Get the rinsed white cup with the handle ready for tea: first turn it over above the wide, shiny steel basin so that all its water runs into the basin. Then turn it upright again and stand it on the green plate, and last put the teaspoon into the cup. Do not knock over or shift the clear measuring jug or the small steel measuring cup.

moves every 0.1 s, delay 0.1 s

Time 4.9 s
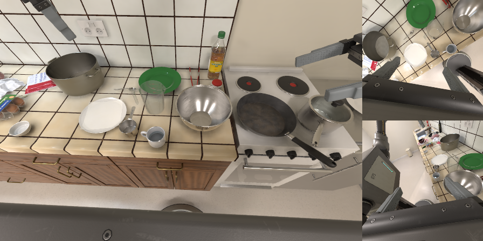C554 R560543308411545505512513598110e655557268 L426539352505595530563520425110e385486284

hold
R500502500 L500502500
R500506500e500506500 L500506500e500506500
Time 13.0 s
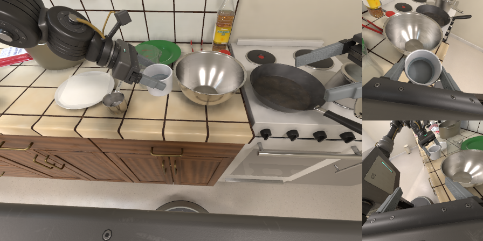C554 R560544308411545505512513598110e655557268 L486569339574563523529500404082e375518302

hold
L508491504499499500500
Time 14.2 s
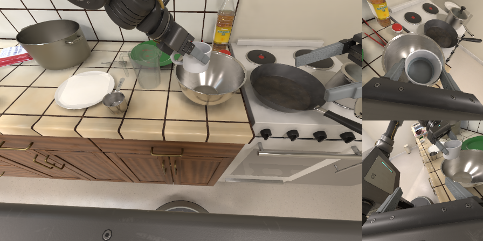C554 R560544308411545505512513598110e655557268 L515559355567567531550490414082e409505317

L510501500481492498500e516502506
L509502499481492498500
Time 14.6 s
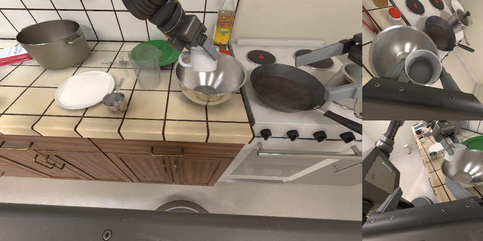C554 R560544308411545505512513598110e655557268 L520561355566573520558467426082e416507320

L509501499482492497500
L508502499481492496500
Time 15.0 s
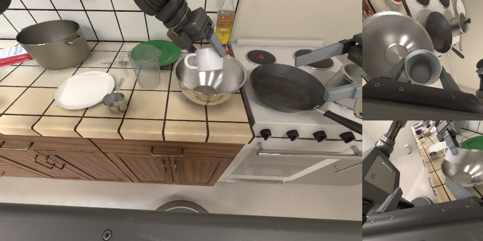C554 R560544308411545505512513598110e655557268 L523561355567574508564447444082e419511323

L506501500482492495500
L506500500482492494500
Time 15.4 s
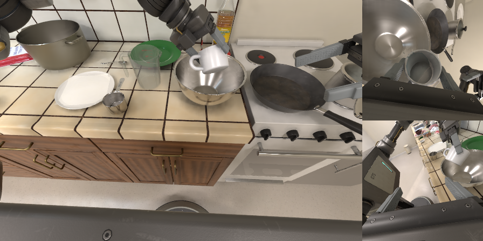C554 R560544308411545505512513598110e655557268 L526562355572569497564431466082e419518326

L503498501482493493500
L503497501482493492500
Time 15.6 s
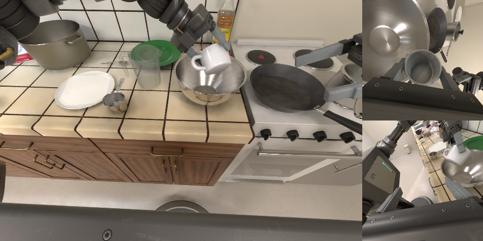C554 R560544308411545505512513598110e655557268 L527562355575565492563425479082e419523327

L502497502483493492500
L501496502482493492500
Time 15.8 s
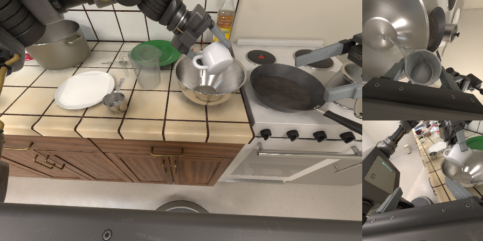C554 R560544308411545505512513598110e655557268 L527561355579560488559420492082e417527328

L501495502482494491500
L501495502482494491500
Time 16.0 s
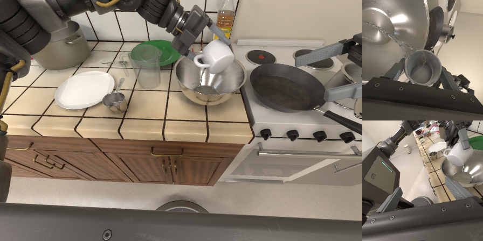C554 R560544308411545505512513598110e655557268 L527561356583553485554416504082e416532329

L501495503483493491500
L500494503483493491500
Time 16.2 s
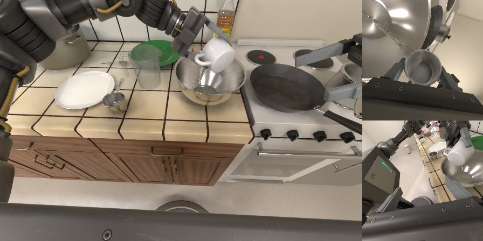C554 R560544308411545505512513598110e655557268 L528560356587546483549414517082e414538329

L499493503483494490500
L498492504483494490500
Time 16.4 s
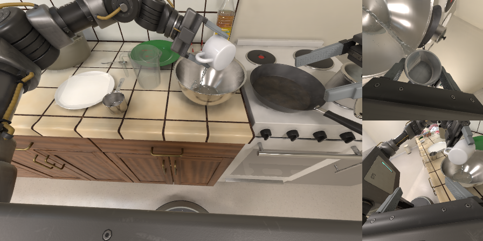C554 R560544308411545505512513598110e655557268 L528559357591538482542414529082e413543330

L498492505482494490500e492527500
L498491506482494490500e493526497
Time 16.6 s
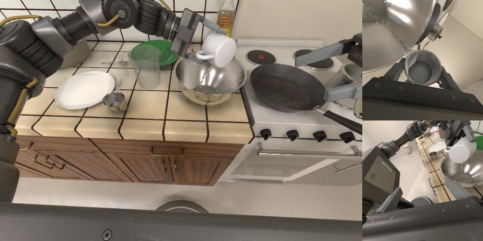C554 R560544308411545505512513598110e655557268 L527557358594530482535416541082e411549329

L498490506483493490500e492525497
L497488506483493490500e493528496
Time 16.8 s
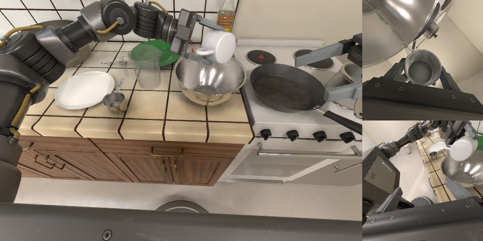C554 R560544308411545505512513598110e655557268 L527555359596521483527419553082e410554329

L496487506484493489500e494528497
L495487507483494489500
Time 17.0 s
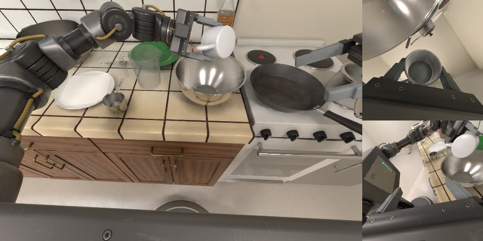C554 R560544308411545505512513598110e655557268 L526553361598512486519424563082e408559328

L495488507483494489500
L495487507483494490500
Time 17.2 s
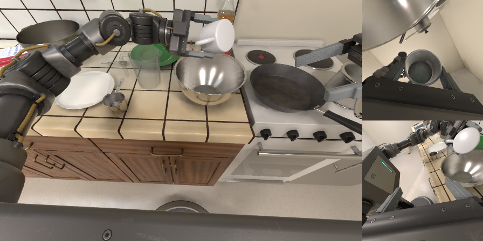C554 R560544308411545505512513598110e655557268 L525551362599503489510431572082e408565327

L495487508483494490500
L495486508484494490500
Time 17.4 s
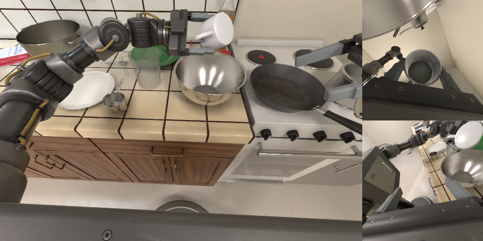C554 R560544308411545505512513598110e655557268 L524548364600495494502440580082e407569326

L495486508484494489500
L494485508483493489500
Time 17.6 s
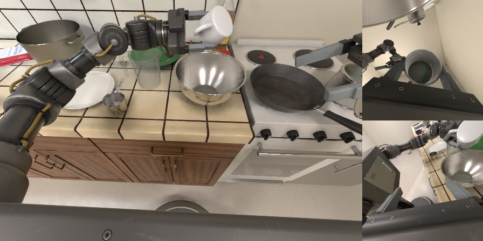C554 R560544308411545505512513598110e655557268 L523545365599488499495449586082e407574325

L493486508484494490500
L495490505490496493500
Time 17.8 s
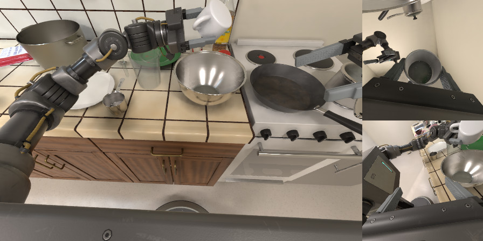C554 R560544308411545505512513598110e655557268 L522543367598481506487461591082e407578324

hold
hold
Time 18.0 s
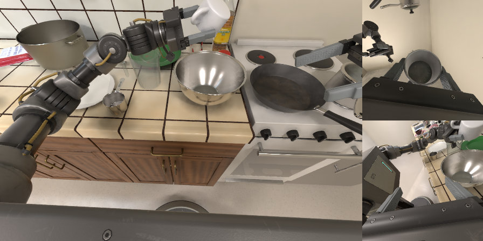C554 R560544308411545505512513598110e655557268 L521541368597477509484467593082e408580323

hold
hold
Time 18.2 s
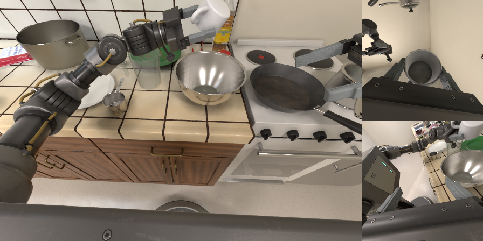C554 R560544308411545505512513598110e655557268 L521541368597477509483466593082e407580323

hold
hold
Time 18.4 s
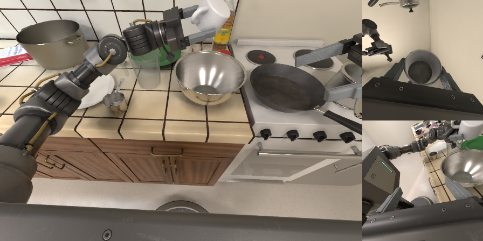C554 R560544308411545505512513598110e655557268 L521541368597477509483466593082e407580323

hold
L500498499512497501500
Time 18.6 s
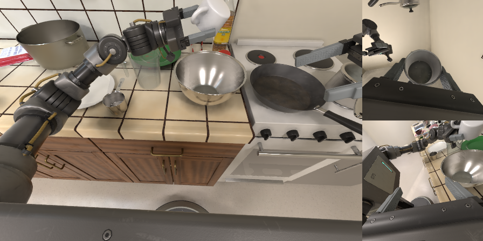C554 R560544308411545505512513598110e655557268 L521541368597477509483466593082e407580323

L500498499526494502500
L500498499541491503500
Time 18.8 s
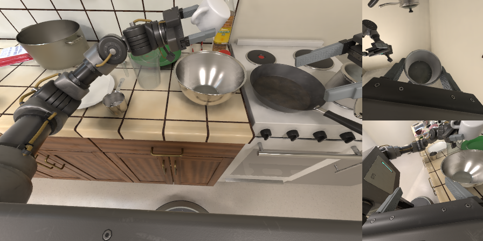C554 R560544308411545505512513598110e655557268 L521541368597477509482457588082e407579323

L500499500550488504500
L500499500555487504500e492484502
